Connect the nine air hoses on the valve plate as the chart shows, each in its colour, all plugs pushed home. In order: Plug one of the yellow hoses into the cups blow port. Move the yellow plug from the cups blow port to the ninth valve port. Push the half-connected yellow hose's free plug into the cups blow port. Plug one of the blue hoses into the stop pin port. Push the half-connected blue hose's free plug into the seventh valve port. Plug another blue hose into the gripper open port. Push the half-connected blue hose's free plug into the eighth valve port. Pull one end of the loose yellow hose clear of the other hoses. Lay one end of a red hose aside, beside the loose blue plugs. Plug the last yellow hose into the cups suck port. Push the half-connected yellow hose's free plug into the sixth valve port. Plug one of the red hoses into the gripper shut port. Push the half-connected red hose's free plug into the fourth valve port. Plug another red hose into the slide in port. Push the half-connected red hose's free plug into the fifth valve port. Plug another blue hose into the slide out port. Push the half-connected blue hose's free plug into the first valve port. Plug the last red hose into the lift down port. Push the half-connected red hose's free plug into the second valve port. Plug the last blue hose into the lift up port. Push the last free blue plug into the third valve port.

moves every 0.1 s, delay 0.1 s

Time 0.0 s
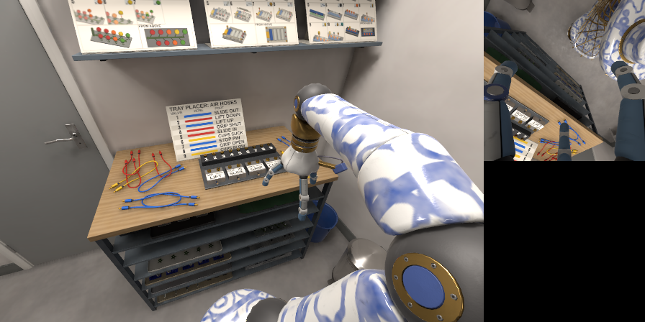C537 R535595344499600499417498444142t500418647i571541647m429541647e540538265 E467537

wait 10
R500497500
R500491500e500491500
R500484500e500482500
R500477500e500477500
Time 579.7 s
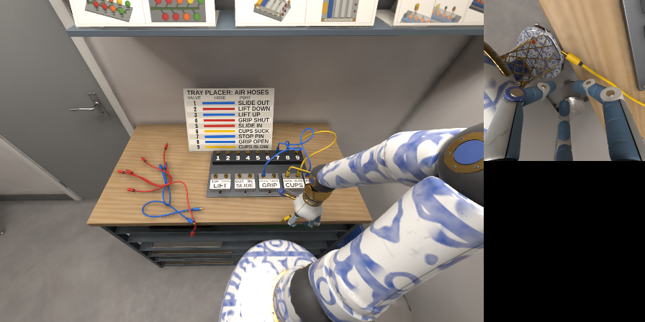C550 R550665324498600495584504555030t500477647i520512647m480512646e564536283 E500550

R488514499483499497500
R490516498486500498500
R494519498492500499500
R497520501497500499500
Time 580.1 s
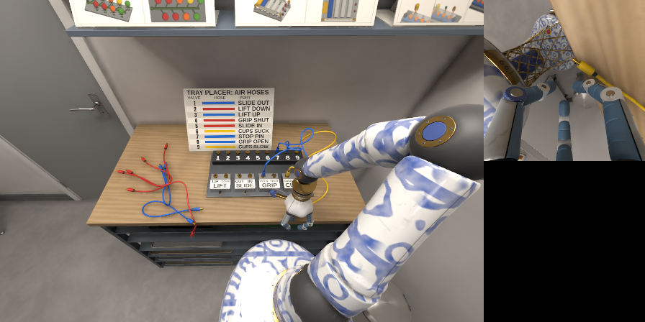C550 R546672323501597476583512554030t500477647i520512647m480512646e569544298 E500550

R497514509e506514518
R495505518
R494499522
R494497522
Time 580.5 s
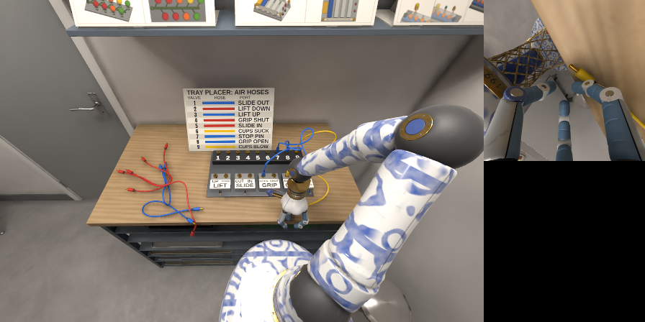C550 R544675329502597475584512553029t500477647i519511646m480512646e571549305 E500550

R497490514
R499482504
R501477498
R501478497
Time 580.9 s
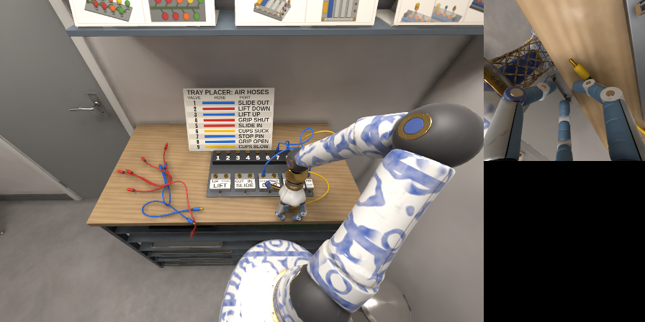C550 R543669332502597476584512554030t500477647i520512646m480512646e569546302 E500550

R501486498
hold
hold
hold
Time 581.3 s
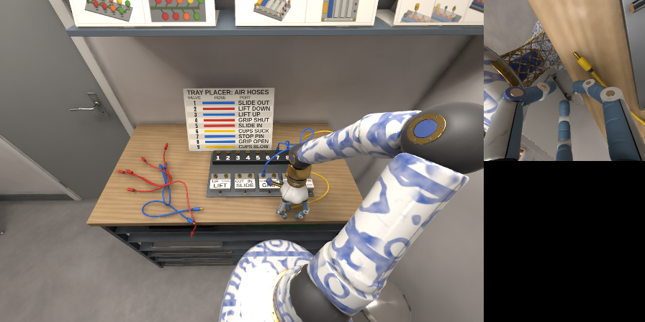C550 R543665331502597475584512554030t500477647i520512646m480512646e568543298 E500550

hold
hold
Rt500479500i495497500m505497500
Rt500478500
Rt500478500
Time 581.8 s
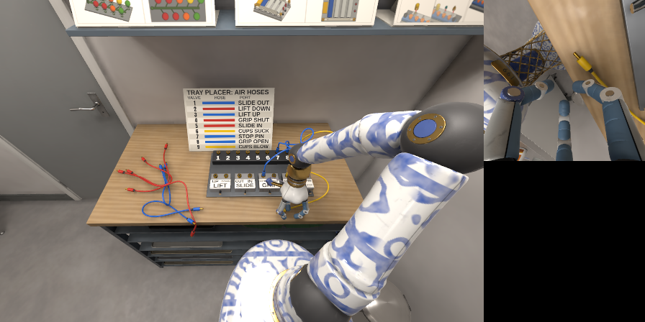C550 R543665331502597475584512554036t500462647i517510647m483510647e568544299 E500550

hold
Rt500495500
hold
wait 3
R501502506505505500500
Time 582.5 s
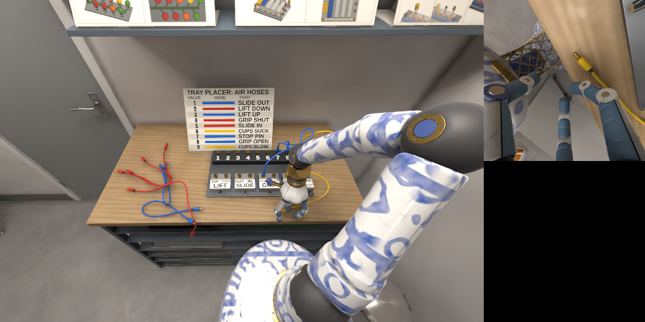C550 R543665331502597475584512554039t500452647i515509646m485509646e568544299 E500550

R502504512510509500500e500496493
R503505515513511501500
R503507516513511501500
R503515516511510501500
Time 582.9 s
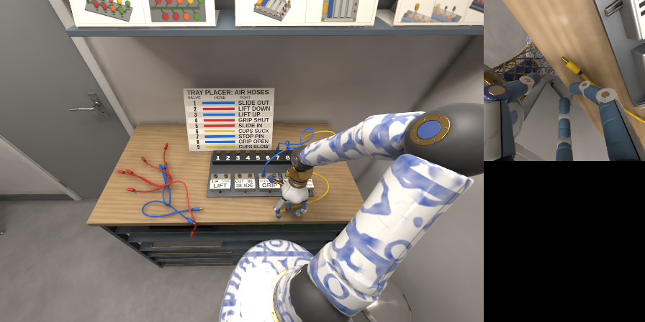C550 R544667337499599489590506544039t500452647i515509646m485509646e567542296 E500550

R502521515509507501500
R501515509506504501500
R500505503
hold
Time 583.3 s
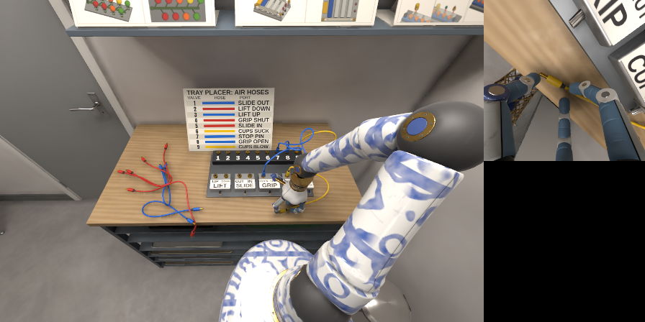C550 R545673342497600500593503536039t500452647i515509646m485509646e567544300 E500550

hold
R500501500
R501506499500501499500
R502510498500502499500
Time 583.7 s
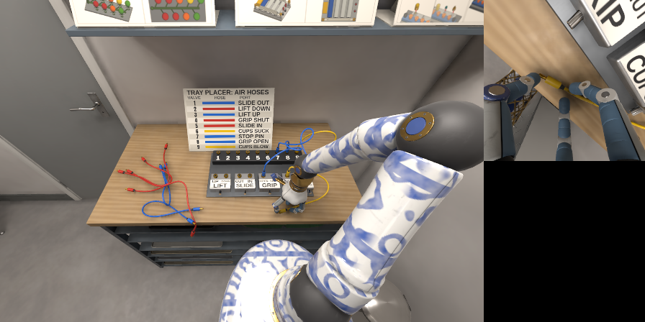C550 R545674342497600500593503536039t500452647i515509646m485509646e567544301 E500550

R502509499
R501506499
hold
R500502500t500500499
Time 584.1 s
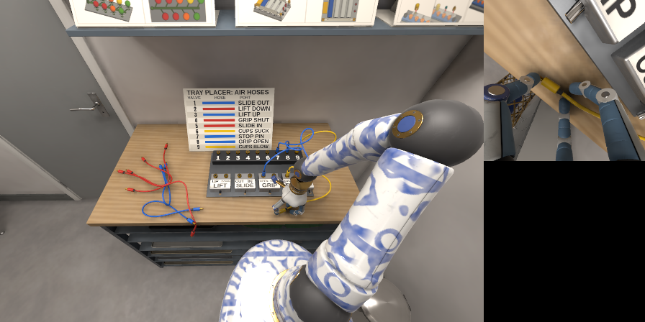C550 R546677341498600500594502534040t500451647i515509646m485509646e567545303 E500550

R500501500
R500500501
hold
R500500500t500501501
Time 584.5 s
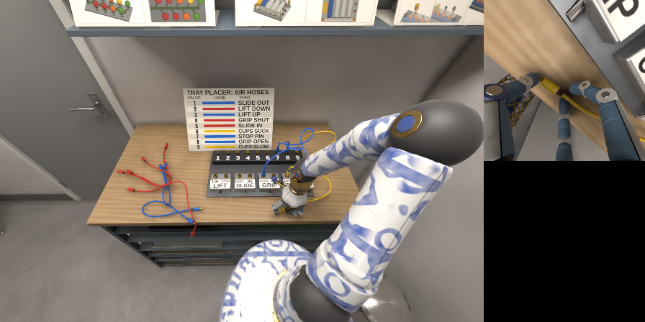C550 R546677342498600500594502534040t500451646i515509646m485509646e567545303 E500550

Rt500501502
Rt500502502
Ri497498500m503498500
Rt500501500
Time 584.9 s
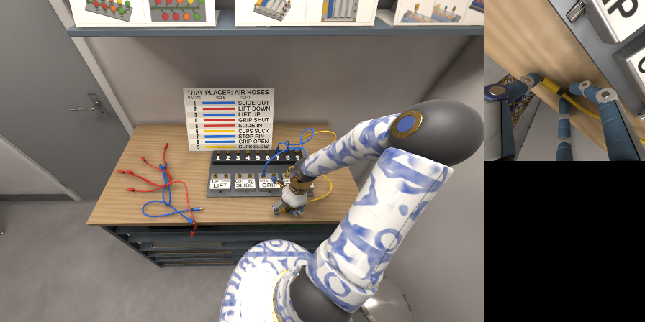C550 R546677341497600500594502534039t500452648i514508646m485509646e567545303 E500550

R501501500500500499500
Rt500500498i497498500m503498500
Rt500500498i497498500m503498500
Rt500500498i497498500m503498500
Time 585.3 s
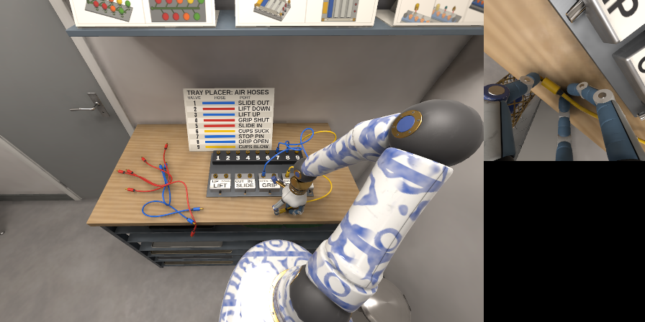C550 R546677341498600500594502534034t500451646i511506647m489506647e567545303 E500550

Rt500500499i497498500m503498500
Rt500501501i497498500m503498500
Rt500502502
Rm502499500
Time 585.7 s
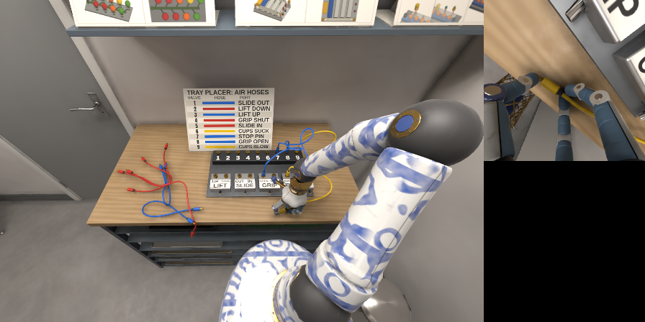C550 R546677341498600500594502534029t500451646i508504647m492504647e566545303 E500550

Rt500503502
Rt500503502
hold
Rt500502500
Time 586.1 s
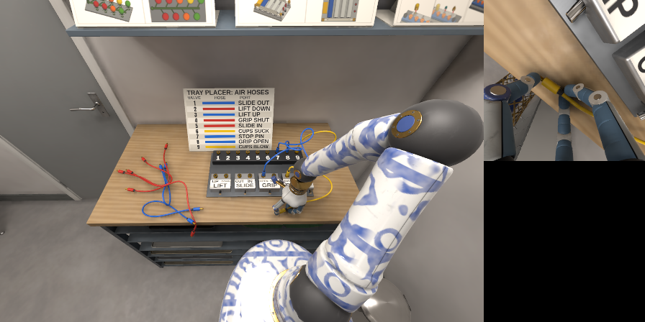C550 R546677341498600500594502534028t500452648i508504647m493504647e567545303 E500550

Rt500502499
Rt500498498
R500500500499501502500t500498497
R502498500498504509500t500498497
R504498501496507516500
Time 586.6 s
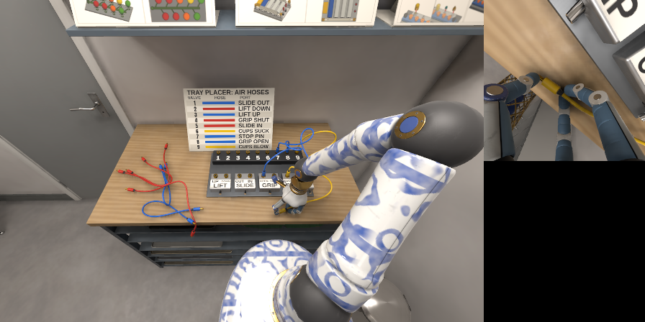C550 R546677341492600498594508532029t500450645i508504647m493504647e571547301 E500550

R505497502494508521500t500500501
R504498502494506523500t500501502
R504499501494504524500
R504499501494502524500e554548482
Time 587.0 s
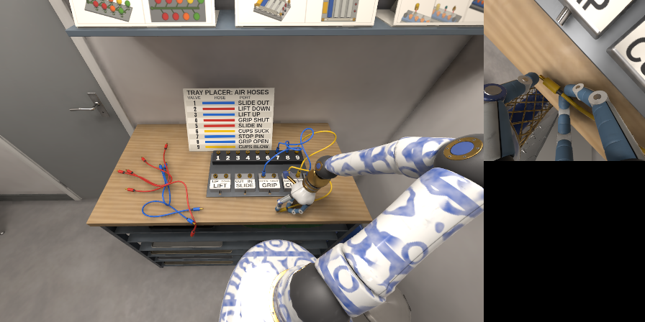C550 R547676342462592492589539522028t500450646i508504647m493504647e594559295 E500550

R504500501495500524500e547551483
R504501501495500524500
R504502501495500525500
R503502501495500522500
